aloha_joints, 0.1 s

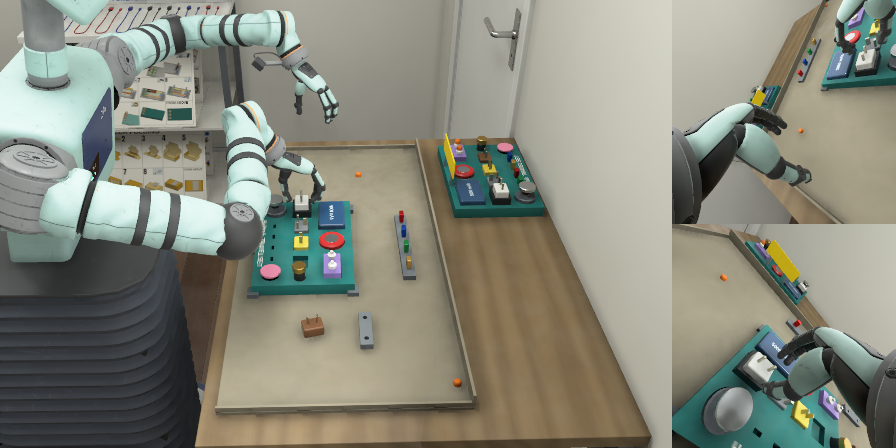R joints 79 10 -66 96 74 -127 133, 459 113 880, 2 0 -100, 100 1 2, 37, tips 12 14 105, 18 64 106, 4 63 105. L joints 26 80 -7 113 105 -76 22, 485 346 946, 0 0 -100, -85 52 0, 65, tips 13 0 104, 18 -78 105, 3 -77 105. Torso joints 205. Base. Camera 514 -1069 1670, 1 81 -59, 100 -2 -1
[0.457, 1.389, -0.116, 1.966, 1.840, -1.332, 0.377, 0.80, 0.013, 0.000, 0.104, 0.018, -0.078, 0.105, 0.003, -0.077, 0.105, 1.378, 0.174, -1.155, 1.675, 1.295, -2.209, 2.321, 0.46, 0.012, 0.014, 0.105, 0.018, 0.064, 0.106, 0.004, 0.063, 0.105, 0.205, 0.000, 0.000, 0.000]

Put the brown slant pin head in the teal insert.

[0.459, 1.389, -0.118, 1.967, 1.839, -1.333, 0.379, 0.81, 0.013, 0.000, 0.105, 0.018, -0.078, 0.105, 0.003, -0.077, 0.105, 1.339, 0.323, -1.119, 1.840, 1.326, -2.199, 2.250, 0.50, 0.012, 0.013, 0.105, 0.018, 0.065, 0.106, 0.004, 0.064, 0.105, 0.205, 0.000, 0.000, 0.000]
